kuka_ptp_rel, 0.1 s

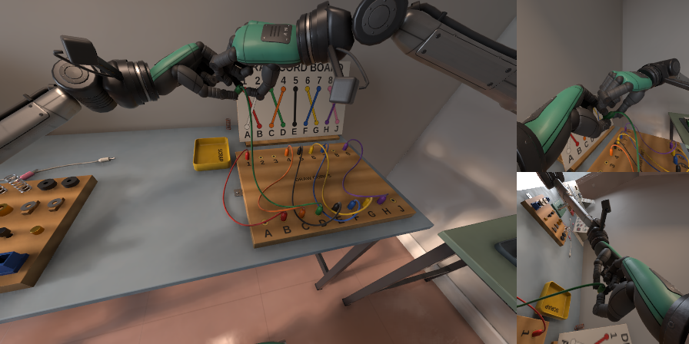R joints 118 59 -79 113 103 -38 -32, 564 -51 1050, 56 29 -77, 9 91 40, 14, tips 17 27 107, 17 67 107, 6 43 75, -10 40 66, -21 39 60. L joints 85 42 -57 100 129 -29 -13, 565 -44 1052, -11 -88 -46, -61 42 -67, 1, tips 15 -36 124, 16 -58 125, 6 -45 63, -10 -43 56, -22 -42 50. Torso joints 128. Base. Camera 214 -18 1165, 71 -18 -69, -19 -98 6

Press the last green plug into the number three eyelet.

R: PTP_REL {A1 -0.24, A2 0.26, A3 -0.18, A4 0.35, A5 -0.86, A6 1.02, A7 1.45}
R: GRIP(13.5)
